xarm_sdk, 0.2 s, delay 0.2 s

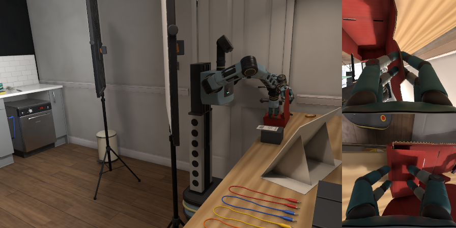R 413 74 903, -2 33 -94, -6 94 33, 34, tips 19 -25 131, 19 25 131, -19 26 132, -19 -25 131. L 472 304 964, 37 -69 -62, 93 29 24, 0, tips 19 7 131, 19 -7 131, -19 -7 130, -19 6 132. Base. Camera 742 -1769 1392, -52 82 -25, 85 53 -4
right.set_servo_cartesian([413.1, 73.9, 903.1, 160.8, 0.3, -176.2])
right.set_gripper_position(261)
right.move_thumb(18.8, -25.2, 130.8)
right.move_index(18.6, 25.3, 130.7)
right.move_middle(-18.6, 25.6, 131.6)
right.move_ring(-18.6, -25.3, 130.9)
left.set_servo_cartesian([472.4, 304.4, 963.8, 158.8, 48.6, 91.0])
left.set_gripper_position(0)
left.move_thumb(18.8, 6.6, 130.9)
left.move_index(18.6, -7.2, 131.4)
left.move_middle(-18.6, -7.2, 130.3)
left.move_ring(-18.6, 6.1, 131.5)
base.move(0.0, 0.0, 0.0)

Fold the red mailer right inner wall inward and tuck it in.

right.set_servo_cartesian([411.5, 76.9, 895.5, 162.9, 0.1, -177.7])
right.set_gripper_position(263)
right.move_thumb(18.9, -25.2, 130.8)
right.move_index(18.6, 25.6, 130.8)
right.move_middle(-18.6, 24.6, 131.5)
right.move_ring(-18.6, -25.5, 130.8)
left.set_servo_cartesian([474.6, 304.8, 964.7, 159.7, 48.3, 91.6])
left.set_gripper_position(3)
left.move_thumb(18.8, -8.8, 122.9)
left.move_index(18.6, 15.7, 118.7)
left.move_middle(-18.6, 11.7, 119.8)
left.move_ring(-18.6, -17.8, 117.2)
base.move(0.1, 0.1, 0.0)
